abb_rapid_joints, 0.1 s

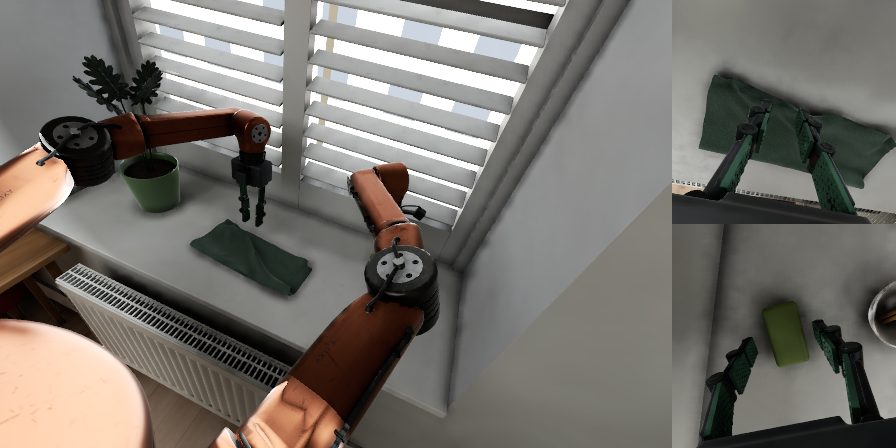R joints 121 49 -97 57 99 -81 95, 929 -295 43, 8 -15 -98, -88 -47 0, 75. L joints 125 40 -100 41 -61 90 -156, 846 103 75, -11 -3 -99, -1 -100 3, 33. Torso joints 24. Camera 248 -325 693, 73 21 -65, 38 -92 13
T_ROB_R: MoveAbsJ [120.8,49.1,-96.8,57.1,98.9,-81.5,94.9], vmax, fine, tool0;
T_ROB_R: g_MoveTo 75.1;
T_ROB_L: MoveAbsJ [124.6,39.9,-99.8,40.8,-61.4,90.5,-155.7], vmax, fine, tool0;
T_ROB_L: g_MoveTo 32.7;
Set_torso [23.5];

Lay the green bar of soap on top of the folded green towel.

T_ROB_R: MoveAbsJ [119.8,49.2,-96.9,57.6,98.4,-80.3,95.3], vmax, fine, tool0;
T_ROB_L: MoveAbsJ [124.7,39.9,-100.2,40.9,-61.1,90.4,-155.8], vmax, fine, tool0;
